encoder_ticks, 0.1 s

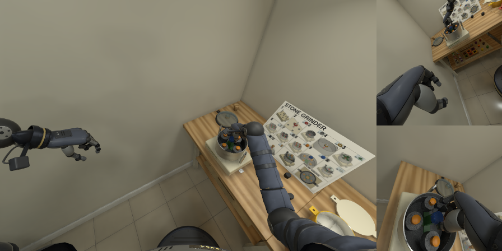R joints 17 12 -6 94 10 -72 6, 583 -240 164, 0 0 -100, 100 2 0, 6, tips 0 31 125, 29 59 126, 7 44 72, -10 41 64, -21 41 58. L joints 42 99 -57 121 112 -42 -39, 389 360 332, 0 -1 -100, -64 76 -1, 19, tips 15 -23 124, 15 -71 125, 6 -43 74, -10 -41 66, -21 -39 60. Torso joints 879. Base. Head 0 49. Camera 128 0 788, 66 0 -75, 0 -100 0
2239,2184,1976,3116,2162,1224,2122,6,0,31,125,29,59,126,7,44,72,-10,41,64,-21,41,58,2527,3176,1395,3420,3326,1570,1600,19,15,-23,124,15,-71,125,6,-43,74,-10,-41,66,-21,-39,60,879,0,0,2048,2049,2602

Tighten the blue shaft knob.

2240,2184,1976,3115,2162,1224,2122,0,12,39,123,23,52,123,7,44,71,-10,41,64,-21,41,57,2527,3176,1395,3420,3326,1570,1601,18,15,-23,124,15,-70,125,6,-44,74,-10,-41,66,-21,-39,60,879,0,0,2048,2047,2601
